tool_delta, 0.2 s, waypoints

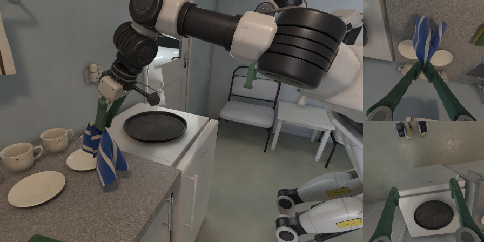R 297 232 856, 0 100 0, -41 0 -91, 124. L -209 280 525, -45 88 17, -35 0 -94, 7. Camera 1412, 2 45 89, 100 -4 0

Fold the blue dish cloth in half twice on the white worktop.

L501500499500500499501
